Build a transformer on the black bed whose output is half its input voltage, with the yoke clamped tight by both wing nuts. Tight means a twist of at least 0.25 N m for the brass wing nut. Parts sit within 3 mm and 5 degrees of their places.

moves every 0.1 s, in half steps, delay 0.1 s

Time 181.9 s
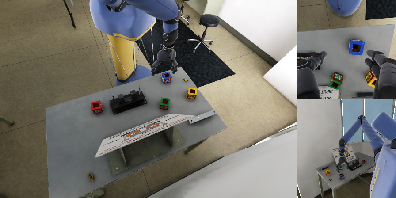C557 R531667419499600500597501526117t500430677i515569678m485569678e452517382

R517522513
R505512502
R500504500
hold
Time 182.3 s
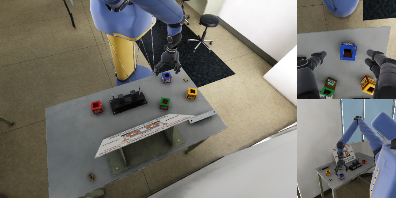C557 R536672423500600501597500525117t500430677i515569678m485569678e461519382

hold
hold
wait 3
R501498502
hold
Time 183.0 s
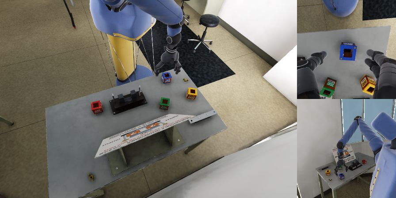C557 R536673423500600501597499526117t500430677i515569678m485569678e460519381

hold
R503514501t500502500i500497500m500498500
R504530500498502501500t500510500i500489500m500490500
R504538500t500511500i500488500m500488500
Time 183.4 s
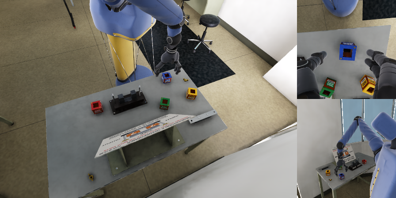C557 R537674423500600501597499526116t500430677i515568678m485569678e461520381

R503538501t500510500i500488500m500488500
R499528503t500506500i500488500m500488500
R499516503499502498500t500504500i500495500m500489500
Rt500505500i500495500m500495500
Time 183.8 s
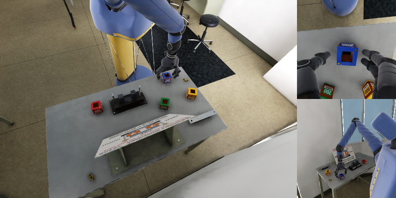C557 R537683422500600500597500524088t500442677i515552678m485553678e468525379

Rt500507500i500496500m500496500
Rt500499500i500497500
Rt500510499i500488499m500488499
Rt500501500i500499500m500499500
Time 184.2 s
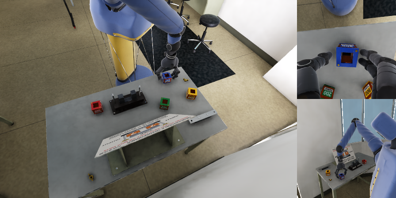C557 R537683422500600500597500524079t500447677i515549678m485548678e468525379

Rt500512499i500493499m500493499
Rt500500501i500504500m500505500
Rt500499500
Rt500497500
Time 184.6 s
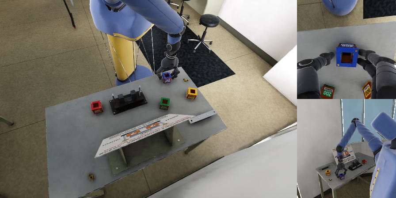C557 R537683422500600500597500524066t500454676i515543677m485543678e468525379

Rt500505500i500495501m500495501
Rt500505500i500495501m500495501
Rt500505500m500495500
Rt500505500i500495500m500495500
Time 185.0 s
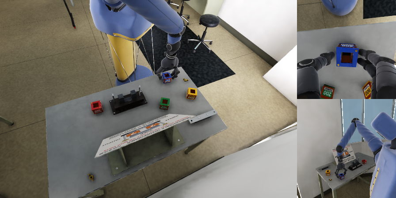C557 R537683422500600500597500524064t500456677i515542678m485542679e468525379

Rt500505500i500495500m500494500
Rt500505500i500495500m500495500
Rt500505500i500495500m500494500
Rt500505500i500495500m500494500
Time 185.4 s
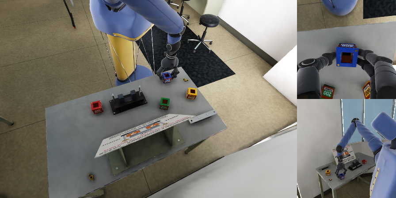C557 R537683422500600500597500524055t500460677i515538678m485537678e468525379

Rt500505500i500499500m500499500
Rt500503499i500498499m500498499
Rt500515496i500488497m500488497
Rt500526491i500478494m500478494
Rt500532488i500474492m500473492
hold
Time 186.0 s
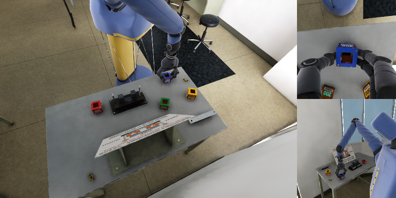C557 R537683422500600500597500524047t500465676i515534678m485534678e468525379

Rt500532488i500474492m500474492
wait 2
R499480503
R499458503
R500430504500504500500
R499408503500508500500
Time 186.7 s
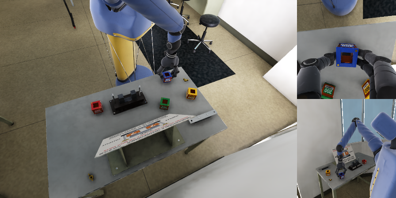C557 R537680422500600500597500524046t500465676i515534678m485534678e466523380

R495400498498518501500e437462519
R487402493498530501500e429470517
R475410484501536502500e414480514
R460418474501536502500e401492512
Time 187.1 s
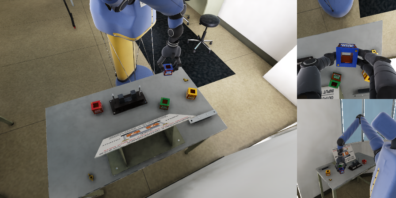C557 R535658421501600499600500507046t500466676i515534678m485534678e447513386

R443438463500538500500e388510506
R431456454500538500500e385530500
R424472451499538503500
R424484451499536503500
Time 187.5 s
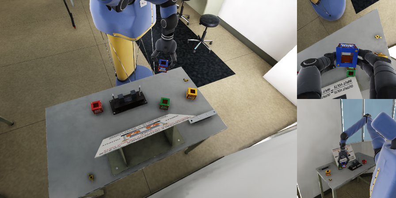C557 R522646412501600500598499479046t500466676i515534678m485534678e421518386

R430488452499534503500
R432488456499532503500
R436488460498528501500
R444492465497526502500
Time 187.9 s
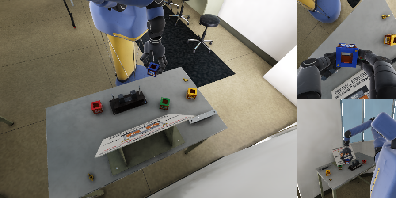C557 R508645402501600501591500458046t500466676i515534678m485534678e405528386

R449494467497524504500e446520514
R449492467499524503500e452478536
R444490465499526503500e452444557
R436488460498530501500e459422574
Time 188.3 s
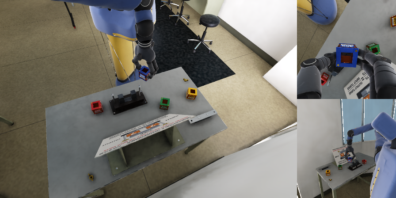C557 R497644394501600501581500442046t500466676i515534678m485534678e391532390

R429488451498534501500e457426575
R422488443498536501500e448458563
R421494441498536501500e446492547
R423502440498536501500e452502536
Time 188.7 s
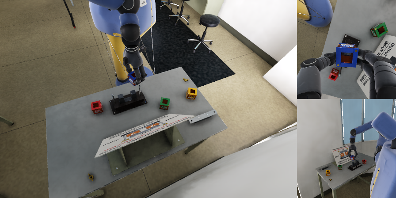C557 R481643384500600500564500423046t500466676i515534678m485534678e381518406

R427520447498532501500e461508524
R433540458498528501500e470516512
R452550472498518501500e483522498
R478548489498508501500e495524487
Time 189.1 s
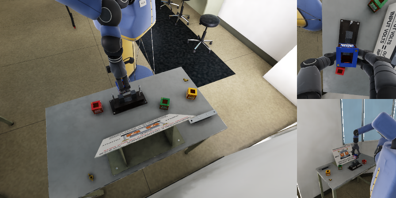C557 R465648372500600501543500410046t500466676i515534678m485534678e372520412

R495534498
R499518503
hold
R500496504
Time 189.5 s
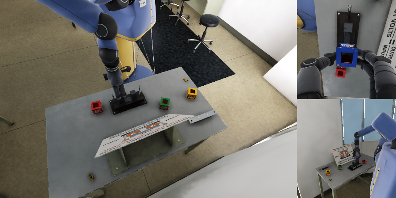C557 R462657370500600500540500408046t500466676i515534678m485534678e371524410

hold
hold
hold
hold
hold
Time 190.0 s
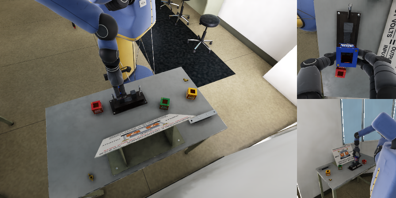C557 R462658370500600500540500408046t500466676i515534678m485534678e372524409

hold
R502494503
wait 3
R499494503499502498500
hold
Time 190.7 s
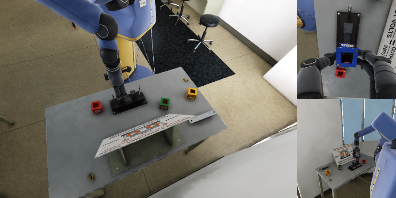C557 R462658370500600500540500408046t500466676i515534678m485534678e372524409

R499496503501502497500
R499500503
R499504503
R500506504
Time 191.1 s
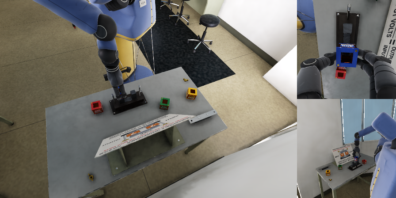C557 R462658370501600500539500408046t500466676i515534678m485534678e371525410

R500506504
R501506502
R501510502
R500514500
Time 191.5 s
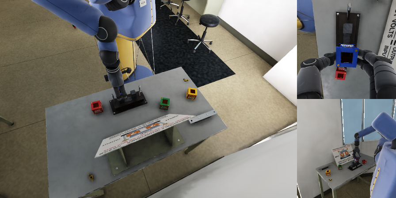C557 R462660370501600500539499408046t500466676i515534678m485534678e371526409

R498496501
hold
R501498502
hold
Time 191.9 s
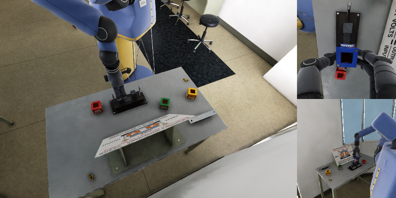C557 R462660370501600500539500408046t500466676i515534678m485534678e371526409

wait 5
R501494502
R501490502
R499488503
R495490503499500498500
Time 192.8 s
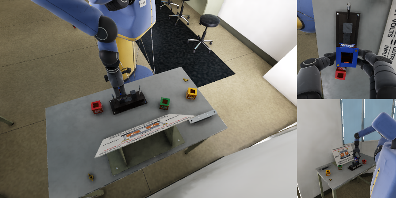C557 R462659370501600500539500408046t500466676i515534678m485534678e371525409

R495496503
R497500502
R499504503
R501506502
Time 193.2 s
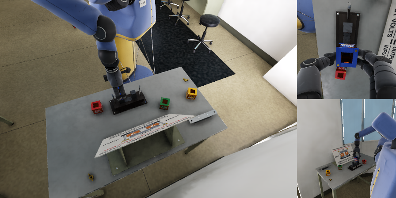C557 R462659370502600500539499408046t500466676i515534678m485534678e370525410

R501508502
R501508502
R501506502499502498500
R499504503
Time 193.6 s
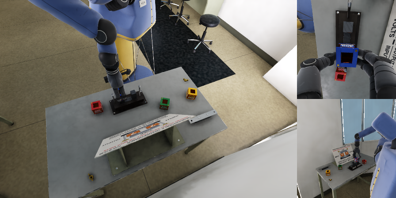C557 R462662370502600500539500408046t500466676i515534678m485534678e371527408

R499504503
R499504503
R499504503
R501504502
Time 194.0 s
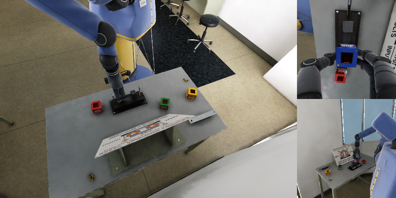C557 R462664370502600500538499408046t500466676i515534678m485534678e370528408

R501504502
R501504502
R500504500
R500504500
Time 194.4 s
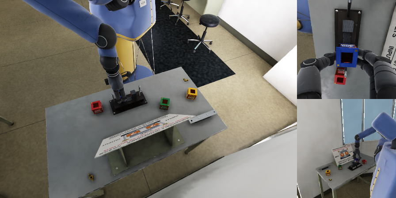C557 R462666370502600500538499408046t500466676i515534678m485534678e371529407

R501506502
R503506501
R503506501
R501506502
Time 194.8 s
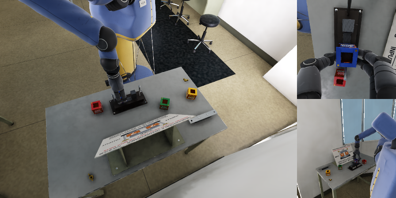C557 R462669370502600500538499408046t500465676i515534678m485534678e371531405

R501506502
R498506501
R498506501
R501508502
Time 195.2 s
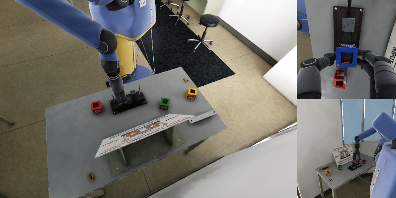C557 R462671370502600500538499408046t500465676i515534678m485534678e371532404

R501508502
R500506500
R500504500
R501504502
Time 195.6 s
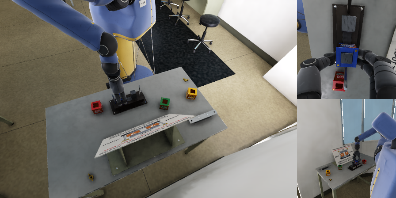C557 R462674370502600500538499408046t500465676i515534678m485534678e371533403

R501510502500500500500
R503514501
R501496502
hold
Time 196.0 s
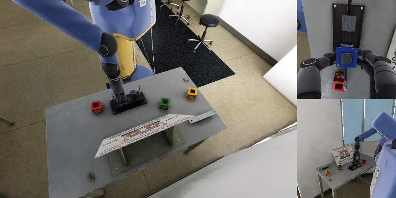C557 R462674370502600500538499408046t500465676i515534677m485534678e372533403

hold
hold
R501496502
hold
R499494503
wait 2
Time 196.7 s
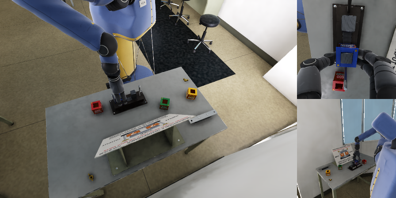C557 R462674370502600500538499408046t500465676i515534678m485534678e371533403

hold
R499496503t500526492i500479495m500479495
R501496502t500510498i500492499m500492499
Rt500499500i500501500m500501500
Rt500498500i500502500m500502500
Rt500497500i500503500m500503500
Rt500497500i500504500m500504500
Rt500492500i500508500m500508500
hold
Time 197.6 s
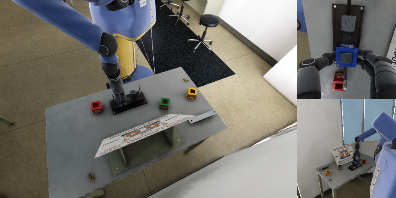C557 R462674369502600500538499408055t500461676i515538678m485538678e371533403

hold
hold
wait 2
R499494503
R497480504
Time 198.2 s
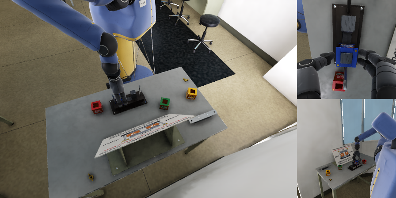C557 R462674369502600500538499408067t500454676i515544678m485544678e371533403

R497460504
R494436501500498500500
R487422498500494500500
R477432497500484500500
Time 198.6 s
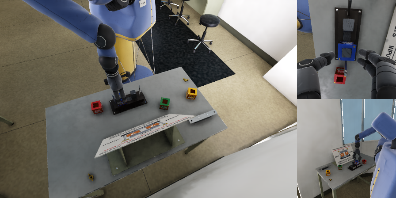C557 R461664369502600500539499408067t500454676i515544678m485544678e370529407

R467454494500472500500
R463472491500466500500
R465478490500464500500
R467482494500464500500
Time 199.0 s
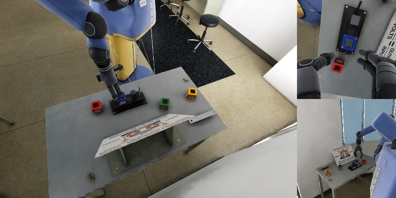C557 R453655367503600500561499421067t500454676i515544678m485544678e366519418

R467482494500464500500
R466482492498464501500
R461482492498464501500
R462484494498464501500
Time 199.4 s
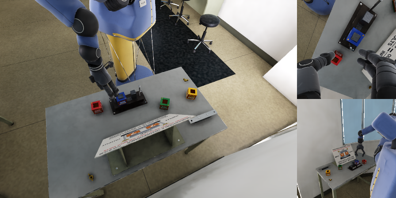C557 R446652365502600500578498438067t500454676i515544678m485544678e365516423

R462488494498464501500
R459492493500464500500
R457498492501464502500
R458502491499464503500
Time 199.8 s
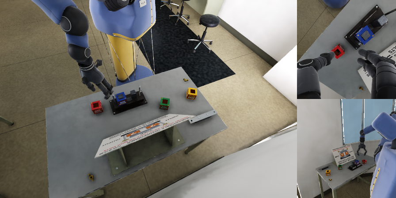C557 R437650363502600501592498462067t500454676i515544678m485544678e364511429

R463510491498464501500
R468516493498464501500
R471522493498464501500
R477528497498464501500
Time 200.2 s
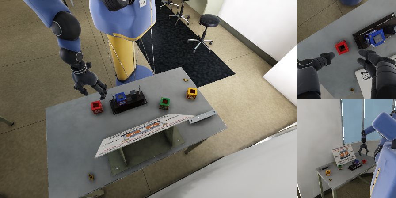C557 R429653361501600501599499489067t500454676i515544678m485544678e364510431

R484534500498466501500
R491538500498466501500e511510475
R496540500498464501500
R499546498498470501500
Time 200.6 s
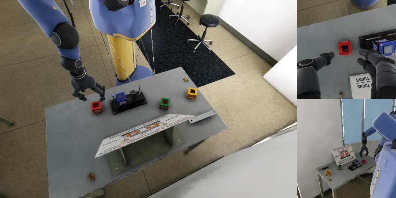C557 R426662361501600500599499516067t500454676i515544678m485544678e365511428

R501550497500478500500
R500542500500486500500
R499526503
R497508504
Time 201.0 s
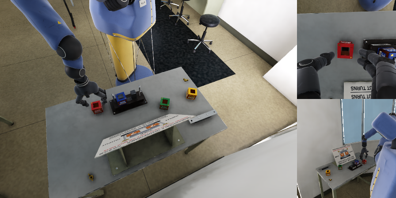C557 R426672360501600501595499531067t500454676i515544678m485544678e366515422

hold
hold
R501498502
hold
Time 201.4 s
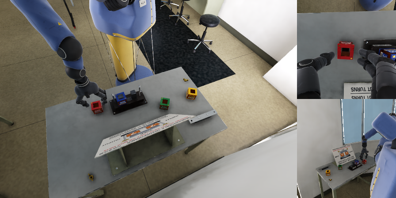C557 R426673360500600500595499531067t500454676i515544678m485544678e366516421

hold
hold
R496510505t500497500i500503500m500503500
R492526507
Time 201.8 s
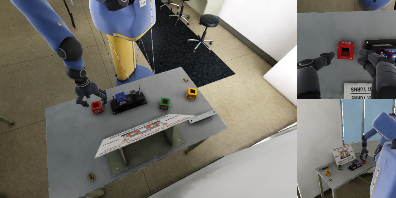C557 R426673360500600500595499531068t500454676i515544678m485544678e366516421

R494538506i500503500
R497540504498502501500
R497532504
R499520503
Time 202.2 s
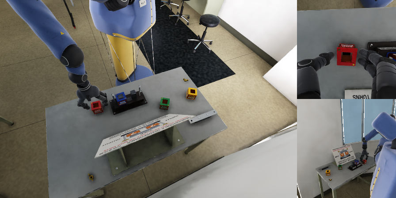C557 R424682360500600500595500530073t500452676i515547678m485547678e366520418

R498508501
hold
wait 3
Rt500505500i500495500m500495500
hold
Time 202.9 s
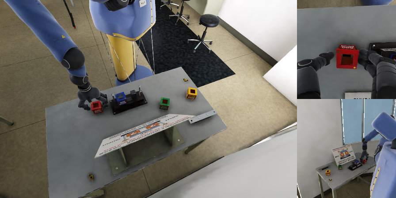C557 R424684360500600500595500530073t500452676i515547678m485547678e366522416

Rt500505500i500495500m500495500
Rt500505500i500495500m500495500
Rt500505500i500495500m500495500
Rt500505500i500495500m500495500
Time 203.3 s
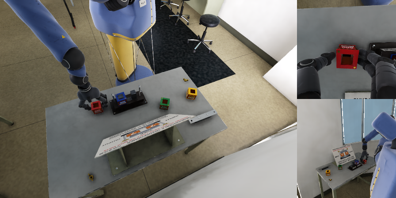C557 R424684360500600500595500530062t500457676i515542678m485542678e366522416

Rt500505500i500495500m500495500
Rt500505500i500495500m500495500
Rt500505500i500499500m500499500
Rt500500501m500499500
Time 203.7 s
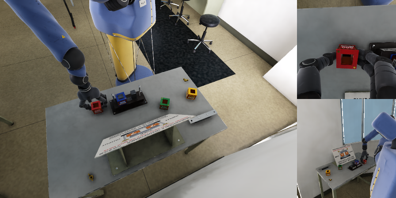C557 R424684360500600500595500530051t500463676i515537678m485537678e366522416

Rt500511497i500491498m500490498
Rt500523493i500481495m500481495
Rt500532488i500474492m500474492
Ri500475493
Rt500531488i500474492m500473492
Ri500474493
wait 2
R499478503
R499456503500498500500
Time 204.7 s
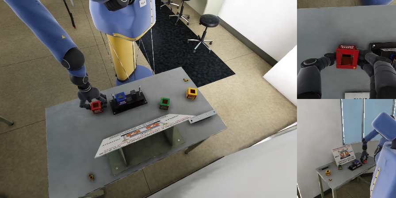C557 R424684360500600500595500530046t500466676i515535678m485535678e366522416

R497428502500492500500
R497408502500486500500
R497406502500476500500
R499418503500466500500
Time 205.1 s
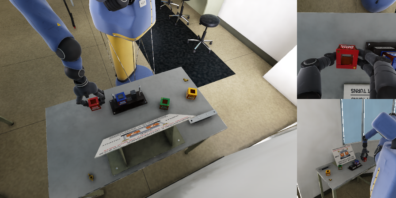C557 R424671360500600500594500535046t500466676i515535678m485535678e366513424

R500426500500462500500
R503428498500462500500
R515432503500464500500
R527438512500464500500e502488515
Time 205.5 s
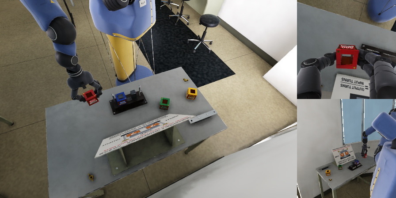C557 R424655360500600500581500559046t500466676i515535678m485535678e368503433

R542452518500462500500e488514500
R552468519500462500500
R562482520502464499500
R567486522502464499500
